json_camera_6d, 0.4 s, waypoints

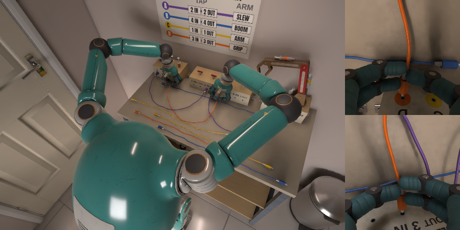R 235 -88 1036, -7 47 88, -86 -48 19, 0, tips 0 -10 130, 12 4 130, -12 9 132. L 4 -182 1146, 16 54 82, -86 -33 39, 1, tips 0 12 131, 12 -3 130, -12 -9 131. Base. Camera 826, -12 -60 -79
{"right": {"position": [0.235, -0.088, 1.036], "rotation": [-0.508, 0.739, -0.442, -0.858, -0.479, 0.186], "gripper": 0.000, "thumb": [0.000, -0.010, 0.130], "index": [0.012, 0.004, 0.130], "middle": [-0.012, 0.009, 0.132]}, "left": {"position": [0.004, -0.182, 1.146], "rotation": [-0.483, 0.773, -0.412, -0.860, -0.331, 0.388], "gripper": 0.001, "thumb": [0.000, 0.012, 0.131], "index": [0.012, -0.003, 0.130], "middle": [-0.012, -0.009, 0.131]}, "base": [0.000, 0.000, 0.000]}

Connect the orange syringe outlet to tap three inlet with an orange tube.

{"right": {"position": [0.240, -0.094, 1.041], "rotation": [-0.508, 0.741, -0.439, -0.858, -0.479, 0.186], "gripper": 0.000, "thumb": [0.000, -0.002, 0.124], "index": [0.012, -0.001, 0.127], "middle": [-0.012, -0.001, 0.126]}, "left": {"position": [0.008, -0.189, 1.151], "rotation": [-0.484, 0.773, -0.411, -0.860, -0.331, 0.388], "gripper": 0.000, "thumb": [0.000, 0.001, 0.124], "index": [0.012, 0.001, 0.127], "middle": [-0.012, 0.001, 0.126]}, "base": [0.000, 0.000, 0.000]}
